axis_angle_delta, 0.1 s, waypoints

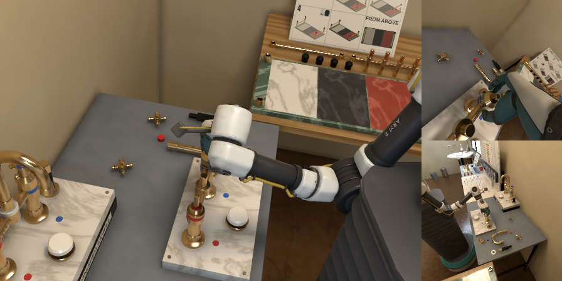R 405 -329 160, -1 0 -100, 6 -100 0, 50, tips 15 14 124, 24 79 126, 6 80 126, -10 40 63, -22 40 58. Base. Camera 531 430 938, -12 -72 -69, -99 8 8

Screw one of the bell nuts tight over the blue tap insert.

position: 0.0 0.0 0.0; rotation: 0.00 0.00 1.00 15.0; gripper: 5.0; thumb: 0.0 0.0 0.0; index: 0.0 0.0 0.0; middle: 0.0 0.0 0.0; ring: 0.0 0.0 0.2; little: 0.0 -0.1 0.1
base: 0.0 0.0 0.0
